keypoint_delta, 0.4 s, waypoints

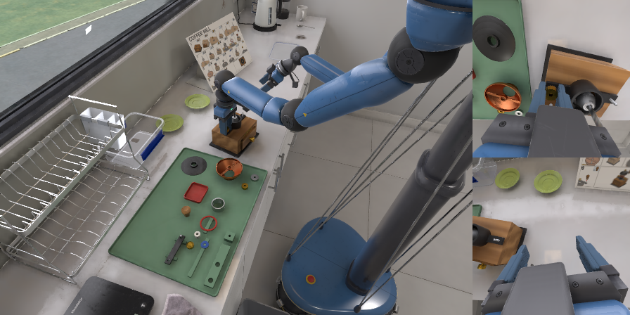R 121 734 1171, -65 75 13, 20 0 98, 94. L -36 777 923, 0 100 0, 51 0 86, 23. Base. Camera 1737, 1 71 70, 100 -1 0

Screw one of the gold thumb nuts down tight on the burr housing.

R499500500 L500502500498501467503501534 B500500500
